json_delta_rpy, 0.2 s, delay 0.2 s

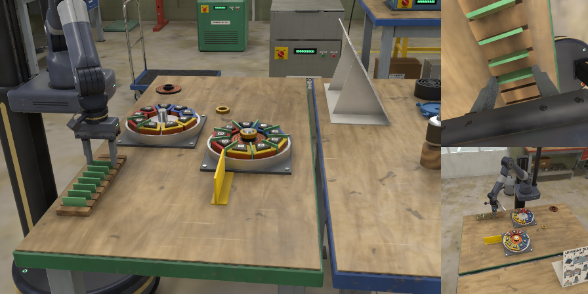R 311 -416 42, 0 -1 -100, -100 0 0, 58. Base. Camera 813 -1547 641, -14 89 -43, 99 14 -3

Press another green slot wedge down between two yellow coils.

{"arm": {"position": {"x": -0.5, "y": -0.5, "z": 10.0}, "grip": 0.45}}
